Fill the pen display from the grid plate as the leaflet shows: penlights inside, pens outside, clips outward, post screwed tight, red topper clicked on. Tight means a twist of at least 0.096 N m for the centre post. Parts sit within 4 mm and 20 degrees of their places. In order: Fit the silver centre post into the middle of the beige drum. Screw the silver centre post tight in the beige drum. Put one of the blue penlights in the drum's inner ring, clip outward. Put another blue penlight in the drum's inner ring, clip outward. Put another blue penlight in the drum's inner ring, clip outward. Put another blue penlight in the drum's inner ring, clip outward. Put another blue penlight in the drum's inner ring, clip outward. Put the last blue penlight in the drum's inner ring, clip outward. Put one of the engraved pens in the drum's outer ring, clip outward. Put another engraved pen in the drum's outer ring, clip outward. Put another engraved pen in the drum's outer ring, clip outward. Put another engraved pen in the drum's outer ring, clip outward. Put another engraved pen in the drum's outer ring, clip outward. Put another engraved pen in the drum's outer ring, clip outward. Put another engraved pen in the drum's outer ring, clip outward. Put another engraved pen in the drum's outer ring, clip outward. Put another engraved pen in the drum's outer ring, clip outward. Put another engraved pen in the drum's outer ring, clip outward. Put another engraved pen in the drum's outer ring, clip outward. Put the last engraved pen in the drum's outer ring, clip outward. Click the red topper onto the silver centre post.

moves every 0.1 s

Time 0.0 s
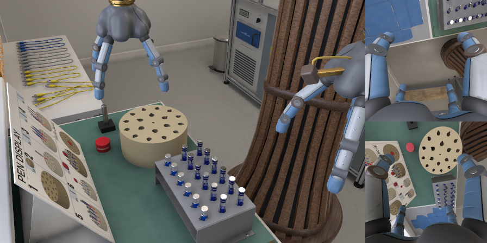C534 R467593441500600500586500450195t500390679i609500679m500609679r391500679e450533544 L572587361500600500414500550195t500610679i610500679m500390679r390500679e676517376

R501499501 L502499501
R500499503t500506500i494500500m500494500r506500500 L504499499
R497499507t500512500i489500500m500489500r511500500 L506499497500499500500
R494499512500498500500t500511500i489500500m500489500r511500500 L512497493500497501500
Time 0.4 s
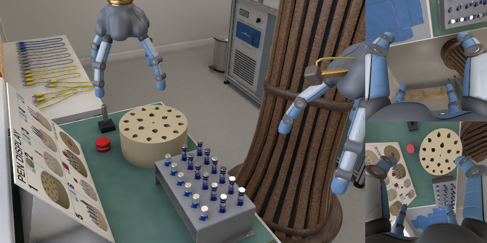C534 R465593443500600500587500450182t500399679i601500679m500601679r399500679e450534545 L573586360500600500413500549195t500610679i610500679m500390679r390500679e676517376

R492499516500497500500t500509500i489500500m500489500r511500500 L519496489500496501500
R490499519500495500500t500506500i489500500m500489500r511500500 L525496486500495500500
R487499522500491500500t500505500i489500500m500489500r511500500 L528497483500494500500e517498503
R484499526500488500500t500505500i489500500m500489500r511500500 L530498482500494500500
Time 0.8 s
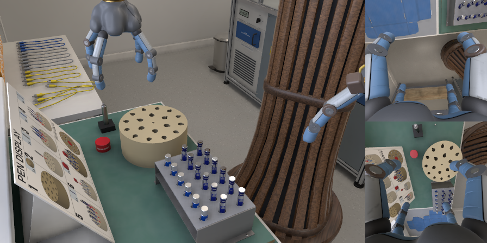C534 R460593452500600500592500460161t500408679i588500679m500588679r412500679e450535554 L584585353500600500409500542195t500610679i610500679m500390679r390500679e685517377

R482498529500485501500t500507500i489500500m500489500r511500500e502501527 L531499483500494500500
R481499530500484501500t500508500i489500500m500489500r511500500e504500526 L530499486500494500500
R481499530500484500500t500508500i489500500m500489500r511500500e504500527 L527499488500494500500
R481501531501484500500t500508500i489500500m500489500r511500500 L520500491500496500500
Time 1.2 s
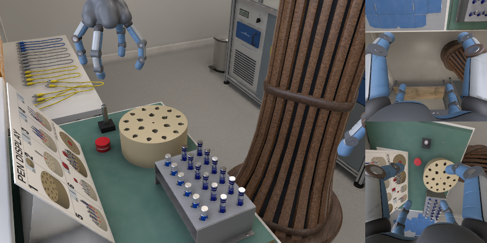C534 R451593465500600499599500484139t500417679i575500679m500575679r425500679e452536568 L596585346499600500406499534195t500610679i610500679m500390679r390500679e695517380

R481501531501484500500t500509500i489500500m500489500r511500500 L513498494499498499500
R482508530500484500500t500509500i488500500m500488500r512500500 L508501497
R482511528500483501500t500509500i488500500m500488500r512500500 L503499499500499500500
R483516527500483501500t500509500i488500500m500488500r512500500
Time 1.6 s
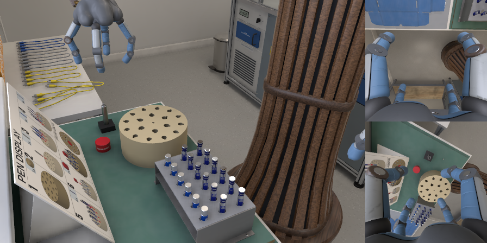C534 R442598478500600500599500511114t500428679i562500679m500562679r438500679e455539580 L598585345500600500405500532195t500610679i610500679m500390679r390500679e697517380

R486521524500484500500t500511500i487500500m500487500r513500500e506510517
R488526520501484500500t500512500i487500500m500487500r513500500
R491529516500484501500t500512500i487500500m500487500r513500500
R493531512500484501500t500513500i487500500m500487500r513500500
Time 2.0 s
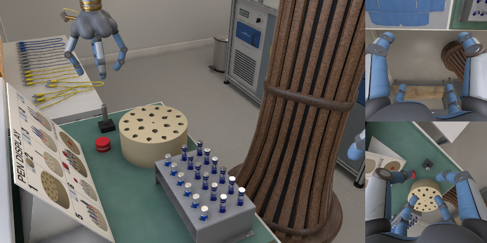C534 R437610486500600500594500535085t500442679i547500679m500547679r453500679e458546588 L598585345500600500405500532195t500610679i610500679m500390679r390500679e697517380

R496532509500484501500t500513500i487500500m500487500r513500500
R498530507500486501500t500513499i487500499m500487499r513500499e502513501
R499527505500490501500t500513499i486500499m500486499r514500499e502510502 L502500501
R500522503500493501500t500513500i488500500m500488500r511500500
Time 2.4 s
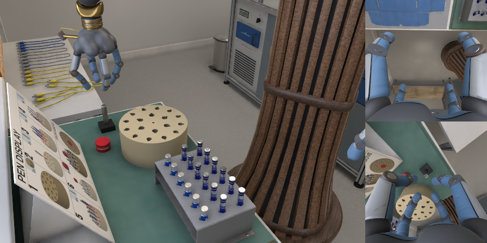C534 R435624489500600500585500553053t500459679i531500679m500531679r469500679e459552591 L598585345500600500405500532195t500610679i610500679m500390679r390500679e697517380

R501518502500496500500t500512500i495500500m500495500r505500500
R501514501500498500500t500512500i496500500m500496500r504500500
R501510500t500503499i494500498m500494498r506500498
R501506500t500511494i480500490m500480490r521500490
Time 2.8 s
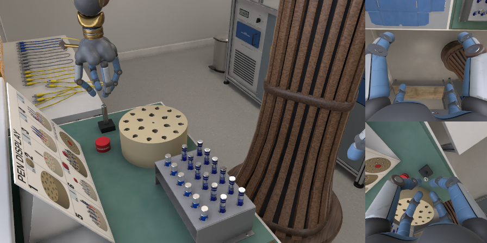C534 R435630489500600500583500555035t500470678i524500678m500524678r475500678e460556591 L598585345500600500405500532195t500610679i610500679m500390679r390500679e697517380

Rt500504500i499500500m500499500r501500500
Rt500507498i492500496m500492496r508500496
Rt500513494i484500490m500484490r516500490
Rt500499502i507500503m500507503r493500503
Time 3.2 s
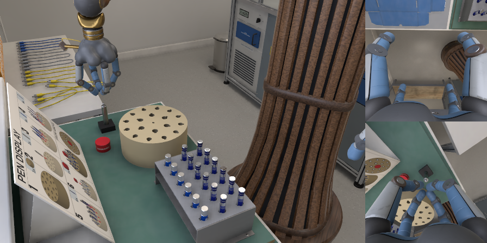C534 R435630489500600500583500555009t500482673i510499671m500511671r490499671e460556591 L598585345500600500405500532195t500610679i610500679m500390679r390500679e697517380

hold
hold
R503498501m500507503 L503499501
hold
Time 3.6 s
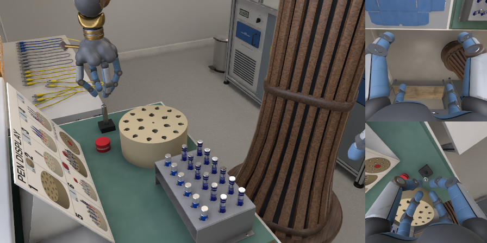C534 R435630489500600500583500555031t500475679i525500679m500525679r475500678e460556591 L599585345500600500405500532195t500610679i610500679m500390679r390500679e698517380

hold
hold
R501500500
R500506500
R500513500
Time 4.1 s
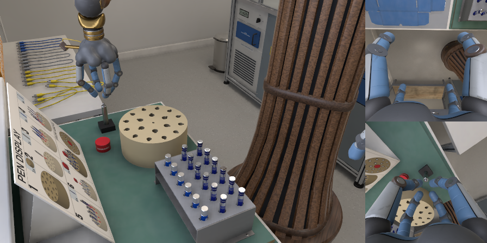C534 R435631489500600500583500555031t500474679i525500679m500525679r475500679e460557591 L599585345500600500405500532195t500610679i610500679m500390679r390500679e698517380

R501520500
R501524500
R501525501
R502524501e501511497
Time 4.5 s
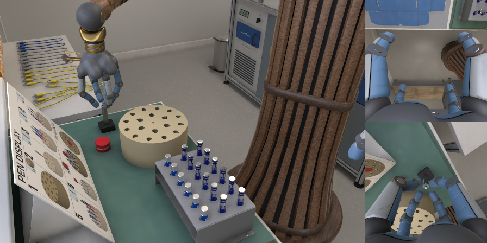C534 R435642489500600500583499555031t500474679i525500679m500525679r475500679e461563590 L599585345500600500405500532195t500610679i610500679m500390679r390500679e698517380

R501518501
R502511500
R502506500
hold
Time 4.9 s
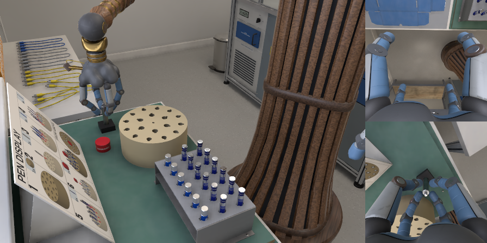C534 R435648489500600500583500555031t500474679i525500679m500525679r475500679e462566590 L599585345500600500405500532195t500610679i610500679m500390679r390500679e698517380

R501500500
Rt500503500i498500500m500497500r502500500
Rt500509500i492500500m500492500r508500500
R501498501t500506500i496500500m500496500r504500500
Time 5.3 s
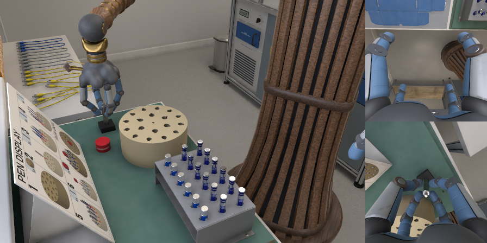C534 R435649489500600500583500555026t500477679i523500679m500523679r477500679e462566590 L599585345500600500405500532195t500610679i610500679m500390679r390500679e698517380

Rt500505498i493500497m500493497r507500497
Rt500502500i498500500m500498500r502500500
Rt500505500i496500500m500496500r504500500
hold
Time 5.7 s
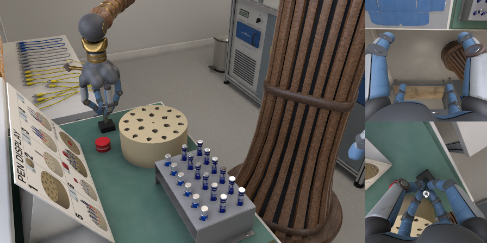C534 R435649489500600500583500555016t500483679i518500678m500518679r482500678e462566590 L599585345500600500405500532195t500610679i610500679m500390679r390500679e698517380

Rt500499500i496500500m500495500r504500500
Rt500503498i496500498m500495498r504500498
Rt500509495i490500494m500489493r510500494
Rt500514493i484501490m500484490r516501490
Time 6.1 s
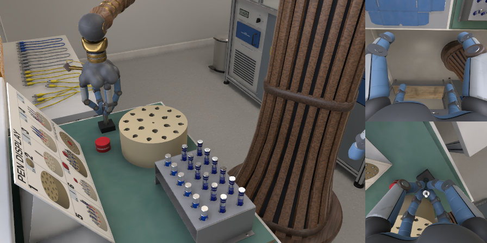C534 R435649489500600500583500555013t500484679i517500679m500517679r483500679e462566590 L599585345500600500405500532195t500610679i610500679m500390679r390500679e698517380

Rt500513493i484500490m500484490
Rr515500491
Rm500483490
hold
hold
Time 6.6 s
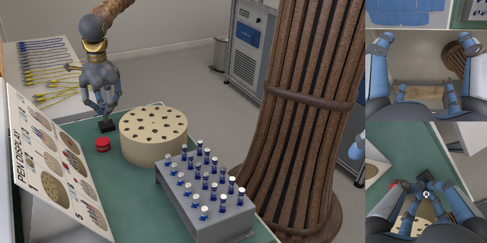C534 R435649489500600500583500555012t500485679i516500678m500516678r484500678e462566590 L599585345500600500405500532195t500610679i610500679m500390679r390500679e698517380

R501487500
R502473500500499500500
R503460500500496500500
R505451498500491500500e494474499
